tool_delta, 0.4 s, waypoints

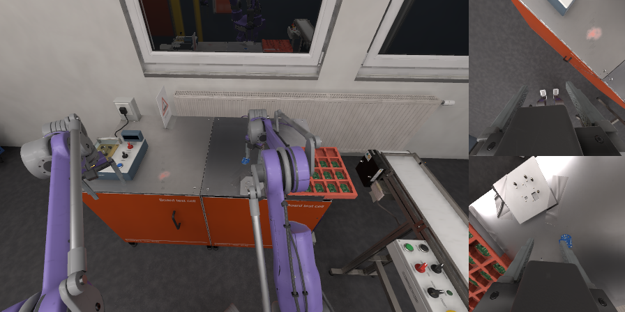R 92 716 660, 0 100 0, -80 1 59, 54. L -418 564 387, 0 100 0, 73 0 68, 80. Camera 791, 0 73 69, 100 0 0

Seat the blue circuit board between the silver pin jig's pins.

R479559542499500468500 L500500500
